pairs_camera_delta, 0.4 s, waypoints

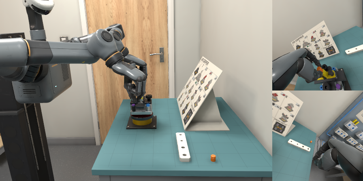R 0 29 776, 6 96 28, 93 5 -35, 0, tips 14 42 122, 24 51 125, 6 44 68, -13 41 61. L 17 -42 1041, 12 96 26, -96 17 -22, 2, tips 17 -33 123, 24 -58 125, 6 -45 64, -14 -43 56. Base. Camera 467, -6 -96 -28

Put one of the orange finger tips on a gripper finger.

R: position x=+0 y=+0 z=+1 rotation rx=+0.1 ry=+0.0 rz=-0.1 thumb thumb_x=+2 thumb_y=+2 thumb_z=+0 index index_x=+0 index_y=-1 index_z=+0 middle middle_x=+0 middle_y=+0 middle_z=+0 ring ring_x=+0 ring_y=+0 ring_z=+0 | L: position x=-1 y=+1 z=+0 rotation rx=+0.2 ry=+0.0 rz=-0.2 grip=+4 thumb thumb_x=+0 thumb_y=+3 thumb_z=+0 index index_x=+0 index_y=-4 index_z=+0 middle middle_x=+0 middle_y=+0 middle_z=+0 ring ring_x=+0 ring_y=+0 ring_z=+0 | base forward=+0 left=+0 turn_left=+0.0
